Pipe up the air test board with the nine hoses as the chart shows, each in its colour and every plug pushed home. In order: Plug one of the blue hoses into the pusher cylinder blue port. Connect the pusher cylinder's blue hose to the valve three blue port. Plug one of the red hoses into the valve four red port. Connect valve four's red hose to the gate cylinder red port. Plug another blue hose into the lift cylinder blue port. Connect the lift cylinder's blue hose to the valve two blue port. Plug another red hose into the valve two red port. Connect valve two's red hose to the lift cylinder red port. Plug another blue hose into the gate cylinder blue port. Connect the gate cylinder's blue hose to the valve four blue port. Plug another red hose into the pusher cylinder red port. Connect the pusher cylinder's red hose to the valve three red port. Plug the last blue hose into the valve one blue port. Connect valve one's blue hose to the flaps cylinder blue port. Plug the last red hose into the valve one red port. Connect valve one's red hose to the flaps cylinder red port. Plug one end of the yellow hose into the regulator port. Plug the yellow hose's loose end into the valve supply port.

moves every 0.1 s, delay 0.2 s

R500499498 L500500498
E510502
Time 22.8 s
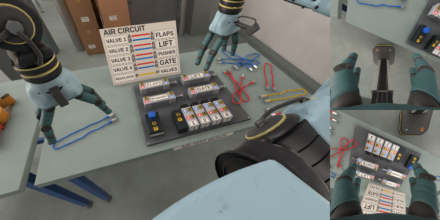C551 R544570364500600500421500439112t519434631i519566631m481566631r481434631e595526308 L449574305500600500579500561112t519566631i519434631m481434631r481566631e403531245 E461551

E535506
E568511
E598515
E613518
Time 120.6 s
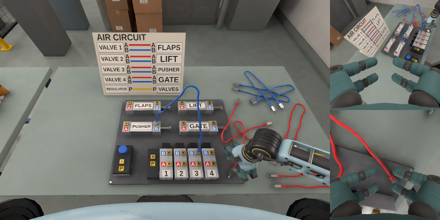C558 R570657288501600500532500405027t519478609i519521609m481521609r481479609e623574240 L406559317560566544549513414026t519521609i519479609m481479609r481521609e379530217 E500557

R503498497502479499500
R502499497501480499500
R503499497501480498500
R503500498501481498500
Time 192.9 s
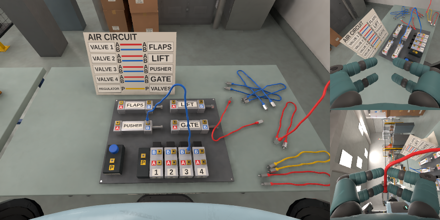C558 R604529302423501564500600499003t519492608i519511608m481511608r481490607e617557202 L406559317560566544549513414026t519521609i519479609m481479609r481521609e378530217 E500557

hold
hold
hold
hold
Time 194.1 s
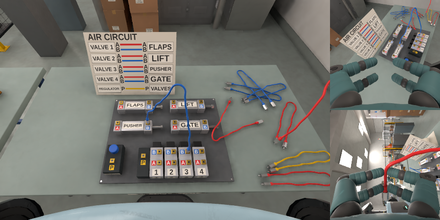C558 R604529302423501564500600499003t519492608i519511608m481511608r481490607e617557202 L406559317560566544549513414026t519521609i519479609m481479609r481521609e378530217 E500557

hold
hold
hold
hold
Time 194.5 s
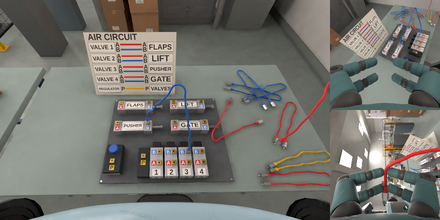C558 R604529302423501564500600499003t519492608i519511608m481511608r481490607e617557202 L406559317560566544549513414026t519521609i519479609m481479609r481521609e378530217 E500557

hold
hold
R497513509497507493500
R494526518494515485500
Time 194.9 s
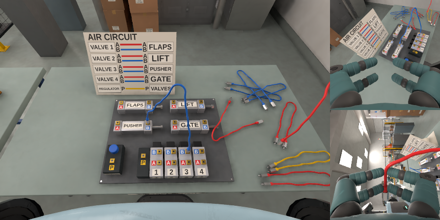C558 R604529302423501564500600499003t519492608i519511608m481511608r481490607e617557202 L406559317560566544549513414026t519521609i519479609m481479609r481521609e378530217 E500557

R493540525492521478500
R493547527492524475500
R495553527492524473500
R498555525492523473500
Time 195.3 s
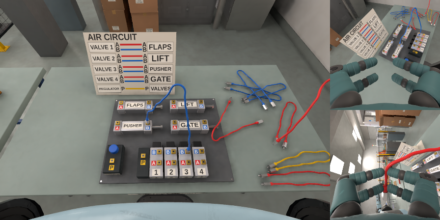C558 R603537308434514573513599493003t519492608i519511609m481511608r481490607e616555199 L406559317560566544549513414026t519521609i519479609m481479609r481521609e378530217 E500557

R500556523493520474500
R501556522495517475500
R498556518499512476500
R495556513504508477500t500508495e500446523
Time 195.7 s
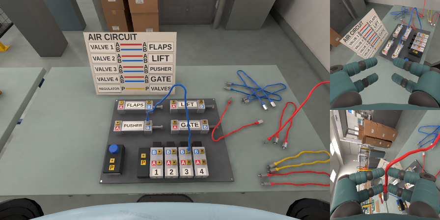C558 R603556318463538585538589476003t519492607i519511609m481511608r481490607e613544195 L406559317560566544549513414026t519521609i519479609m481479609r481521609e379530217 E500557

R486554502511500479500e502462522
R477551491517492481500e505480519
R471545479521485483500e506491517
R466540469523480486500i500486489e509496518
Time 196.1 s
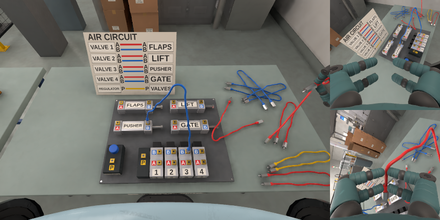C558 R602576323484543589558577473003t519492607i519511609m481511608r481490607e614528201 L406559317560566544549513414026t519521609i519479609m481479609r481521609e379530217 E500557

R462534462524476489500
R459530458524474491500
R459528457524474492500m500492495r500507496
R458528458523475492500i500485489r500506496
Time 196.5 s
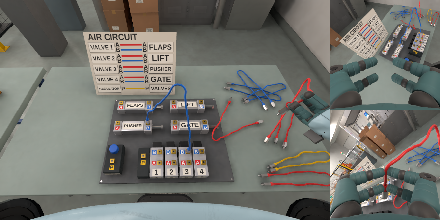C558 R591590315472523593574567506003t519492607i519511609m481507605r481494605e617527208 L406559317560566544549513414026t519521609i519479609m481479609r481521609e379530217 E500557

R457529461522477491500t500508495
R457531464520480490500
R456532467518483488500t500509494r500507495
R456534469516485487500
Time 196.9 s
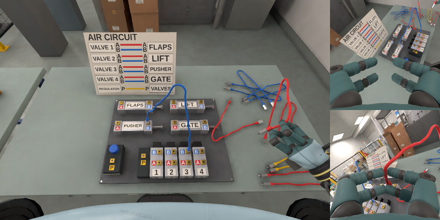C558 R576600300447502585573552544002t519492608i519511609m481506605r481495605e623534217 L406559317560566544549513414026t519521609i519479609m481479609r481521609e378530217 E500557

R456536471514487484500
R457538473512488482500
R460542476512489479500
R462546480512490478500
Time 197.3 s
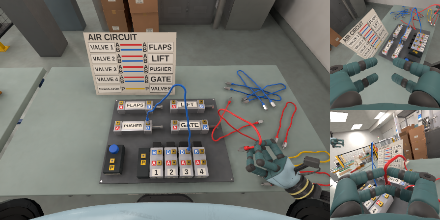C558 R560611289432495574569530566002t519492608i519511609m481506605r481495605e627546228 L406559317560566544549513414026t519521609i519479609m481479609r481521609e378530217 E500557

R462542494509493482500
R460533512505496488500
R461521523
R465510526m500493495
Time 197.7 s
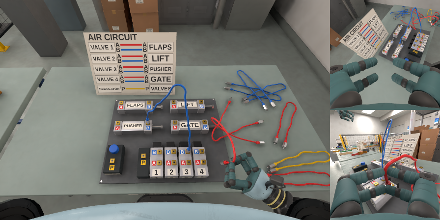C558 R546626282424502565566504575002t519492608i519511609m481506605r481495605e627559240 L406559317560566544549513414026t519521609i519479609m481479609r481521609e378530217 E500557

R476503519
hold
hold
hold
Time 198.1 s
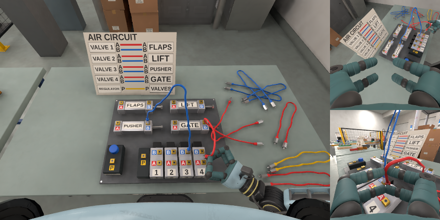C558 R534631290424505564564500577002t519492608i519511609m481506605r481495605e624569248 L406559317560566544549513414026t519521609i519479609m481479609r481521609e379530216 E500557

hold
hold
R500500500t500509495m500496501r500504501
hold
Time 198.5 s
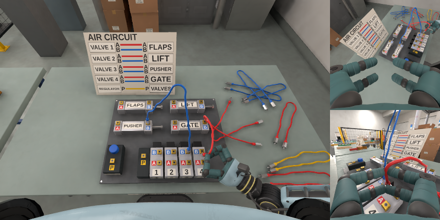C558 R533631291424505564564500576002t519492608i519511609m481506605r481495605e624569249 L406559317560566544549513414026t519521609i519479609m481479609r481521609e379530217 E500557

Rm500503504r500497504
Rm500504504r500496504
Rm500504504r500496504
Rr500497504
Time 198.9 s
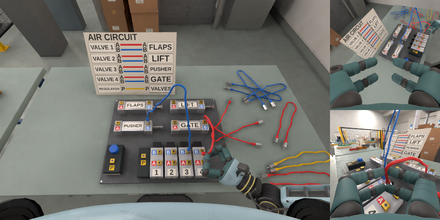C558 R533631291424505564564500576002t519493609i519511610m481507609r481494608e624569249 L406559317560566544549513414026t519521609i519479609m481479609r481521609e379530217 E500557

Rm500504503r500497503
Rm500505503r500497503
Rm500505504r500497503
Rr500497503
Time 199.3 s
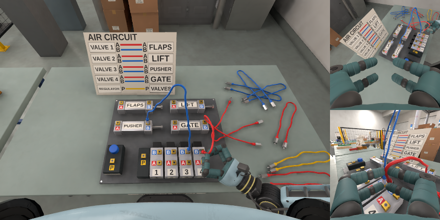C558 R533631291424505564564500576002t519493609i519511610m481509611r481490613e624569249 L406559317560566544549513414026t519521609i519479609m481479609r481521609e379530217 E500557

Rr500498503
Rm500501503r500498503
Rr500498503
Rr500497503
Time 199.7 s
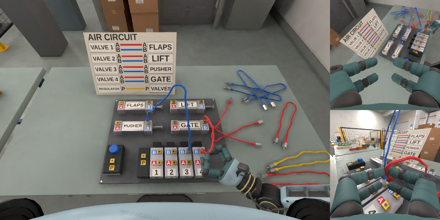C558 R533631291424505564564500576002t519493609i519511610m481513614r481487616e624569249 L406559317560566544549513414026t519521609i519479609m481479609r481521609e379530217 E500557

Rm500501503r500497503
Rm500502503r500497503
Rm500503503r500497503
Rm500503503r500497503
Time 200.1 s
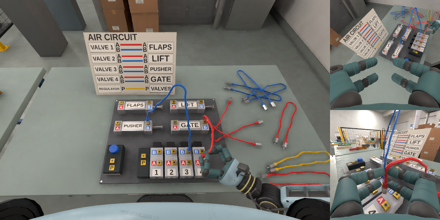C558 R533631291424505564564500576002t519493609i519511610m481514617r481484620e624569249 L406559317560566544549513414026t519521609i519479609m481479609r481521609e379530217 E500557

Rm500503503r500497503
Rm500503502r500496502
Rm500503502r500496502
Rm500503502r500496502
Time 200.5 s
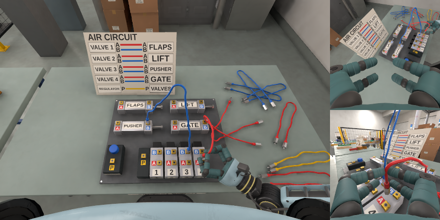C558 R533631291424505564564500576002t519493609i519511610m481518621r481480624e624569249 L406559317560566544549513414026t519521609i519479609m481479609r481521609e379530217 E500557

Rm500496502r500504502
Rm500496502r500504502
hold
Rm500496501r500504501
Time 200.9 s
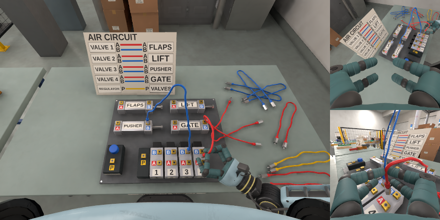C558 R533631291424505564564500576002t519493609i519511610m481519624r481478626e624569249 L406559317560566544549513414026t519521609i519479609m481479609r481521609e379530217 E500557

Rm500496501r500504501
Rm500496501r500504501
Rm500497501r500504501
Rm500499502
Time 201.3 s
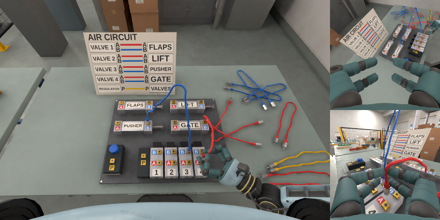C558 R533631291424505564564500576002t519493609i519511610m481514625r481483628e624569249 L406559317560566544549513414026t519521609i519479609m481479609r481521609e379530217 E500557

Rm500501502r500501502
Rm500502502r500499502
Rm500503502r500498502
Rm500503502
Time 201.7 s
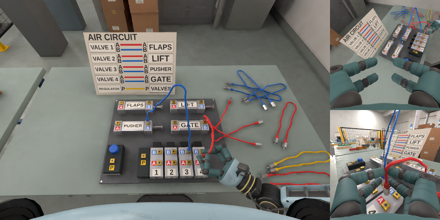C558 R533631291424505564564500576002t519493609i519511610m481513628r481485629e624569249 L406559317560566544549513414026t519521609i519479609m481479609r481521609e379530217 E500557

Rm500503502
Rm500503502
Rt500501500i500493495m500510501r500491500
Rt500500501i500499499m500522492r500478491
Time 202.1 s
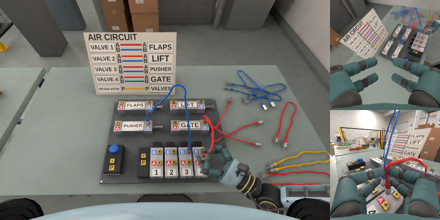C558 R533631291424505564564500576002t519493609i519511610m481517630r481483631e624569249 L406559317560566544549513414026t519521609i519479609m481479609r481521609e379530217 E500557

Rr500479491
Rm500512491r500487491
Rm500502492r500498492
Rm500496493r500503493
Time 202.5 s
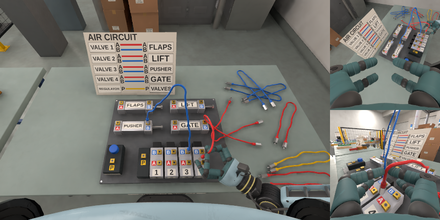C558 R533631291424505564564500576004t519492610i519513611m481535624r481465624e624569249 L406559317560566544549513414026t519521609i519479609m481479609r481521609e379530217 E500557

Rm500494494r500505494
Rm500493494r500506494
Rm500495495r500506495
Rm500496496r500505496
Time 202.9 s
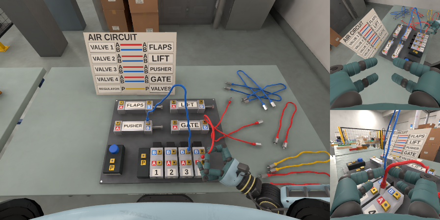C558 R533631291424505564564500576005t519492610i519513611m481532616r481467616e624569249 L406559317560566544549513414026t519521609i519479609m481479609r481521609e379530217 E500557

Rm500497497r500503497
Rm500497497r500503497
Rr500503498
Rm500497498r500503498
Rm500496499r500504499
